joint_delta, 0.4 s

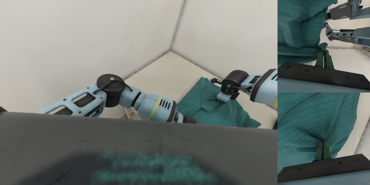R joints 108 65 -119 97 -114 76 -4, 444 -502 850, -1 -40 -92, 71 -65 27, 2. L joints 87 -18 -108 93 85 -95 -20, 189 -93 828, -14 33 -93, -68 65 34, 5. Torso joints 467. Base. Camera 143 5 1371, 53 4 -85, 7 -100 0

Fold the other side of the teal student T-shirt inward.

R514501510516498513505498 L508509508513505494501502 B500500500
